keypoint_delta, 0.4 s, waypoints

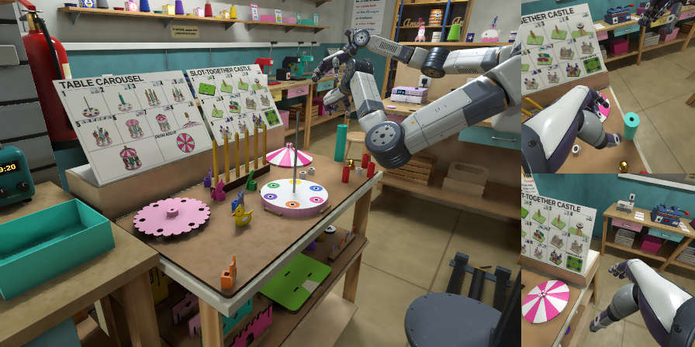R 291 155 1453, -29 88 -37, -78 0 63, 96, tips 15 -12 123, 21 106 124, 4 106 125, -13 107 122, -28 104 102. L 299 255 1188, 30 88 36, 78 0 -63, 39, tips 15 -10 125, 15 -83 126, 6 -44 75, -10 -40 66, -21 -39 60. Base. Camera 471, 0 39 92, 100 0 0

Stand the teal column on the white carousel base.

R500500500t500500500i500500500m500500500r500500500l500500500 L522556535500495510507495504t500500500i500500500m500500500r500500500l501500500
